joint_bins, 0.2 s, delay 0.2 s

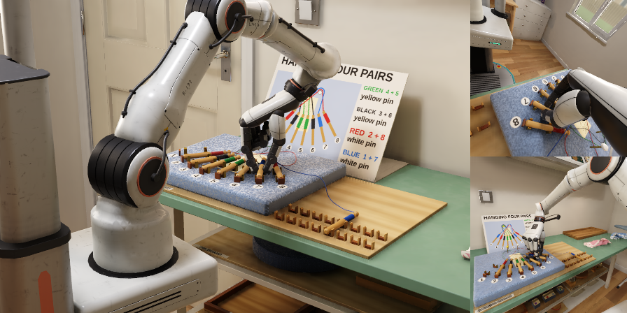R joints -12 39 79 -7 107 -161, 551 194 79, -8 -8 -99, -69 72 0, 0, tips 22 53 176, 22 82 178, 9 64 88, -15 61 80, -31 59 72. Torso joints 453. Camera -602 -1124 713, 60 73 -33, 78 -63 0

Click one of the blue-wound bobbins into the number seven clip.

128 128 128 128 127 128 0 128 128 128 128 128 128 128 128 128 128 128 128 128 128 128 128
